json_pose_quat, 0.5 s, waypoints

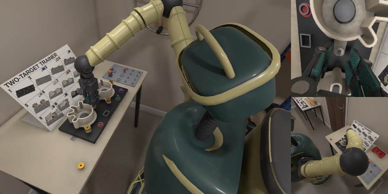R 611 -63 93, 0 0 -100, 100 4 0, 36. Base. Camera 101 324 737, 31 -64 -70, -85 -51 9
{"arm": {"position": [0.611, -0.063, 0.093], "rotation": [0.000, -0.691, -0.722, 0.001], "gripper": 0.036}, "base": [0.000, 0.000, 0.000]}

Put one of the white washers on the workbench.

{"arm": {"position": [0.610, -0.062, 0.084], "rotation": [0.000, -0.691, -0.723, 0.000], "gripper": 0.027}, "base": [0.000, 0.000, 0.001]}
